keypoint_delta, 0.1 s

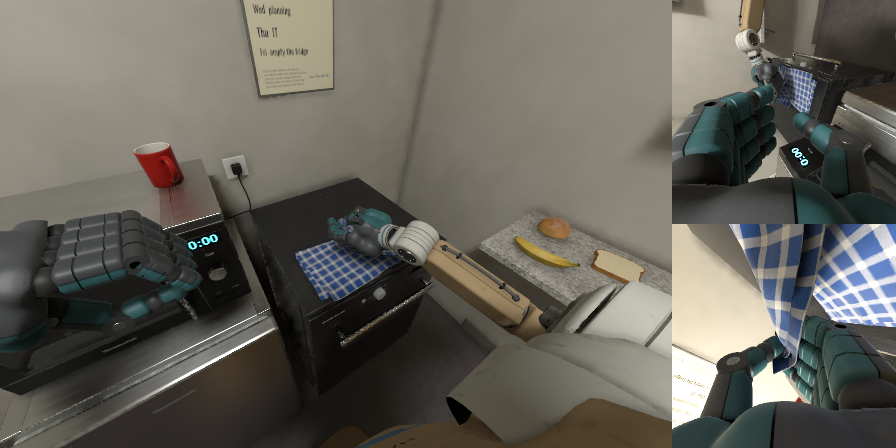R 28 455 545, -54 43 72, -45 58 -68, 0, tips 0 -13 181, 43 7 184, 14 7 184, -14 7 184, -43 7 184. L -235 264 205, 69 52 51, -38 86 -35, 26, tips 0 27 180, 43 -24 183, 14 -24 183, -14 -24 183, -43 -24 183. Head -31 39. Camera 604, 0 63 77, 100 0 0

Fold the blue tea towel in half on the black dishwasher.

R495515496476499482481500481t500524488i500490495m500490495r500490495l500490495 L500500500499504498502496501t500500500m500499500r500500500 E500500
